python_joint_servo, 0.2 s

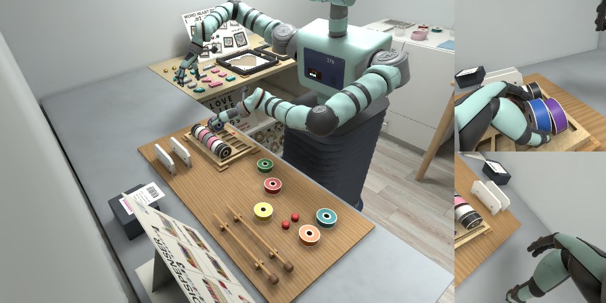R joints 75 107 -60 119 100 -63 58, 492 -383 182, 0 0 -100, 100 0 0, 68, tips 13 -1 105, 20 80 105, 6 79 105. L joints 87 18 -82 97 38 -72 147, 491 -191 61, 10 -62 -77, -99 1 -14, 50, tips 13 -8 105, 20 -71 106, 5 -71 105. Torso joints 193. Base. Camera 1026 655 704, -44 -65 -62, -80 59 -6
right.servo_j([1.301, 1.863, -1.054, 2.071, 1.741, -1.105, 1.009])
right.gripper.move(0.068)
right.move_thumb(0.013, -0.001, 0.105)
right.move_index(0.020, 0.080, 0.105)
right.move_middle(0.006, 0.079, 0.105)
left.servo_j([1.519, 0.313, -1.427, 1.685, 0.663, -1.252, 2.560])
left.gripper.move(0.050)
left.move_thumb(0.013, -0.008, 0.105)
left.move_index(0.020, -0.071, 0.106)
left.move_middle(0.005, -0.071, 0.105)
torso.move(0.193)
base.move(0.000, 0.000, 0.000)

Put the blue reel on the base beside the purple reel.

right.servo_j([1.301, 1.863, -1.054, 2.072, 1.741, -1.107, 1.011])
right.move_middle(0.006, 0.080, 0.105)
left.servo_j([1.500, 0.308, -1.426, 1.681, 0.630, -1.240, 2.570])
left.gripper.move(0.036)
left.move_thumb(0.013, -0.021, 0.104)
left.move_index(0.020, -0.064, 0.105)
left.move_middle(0.005, -0.064, 0.104)
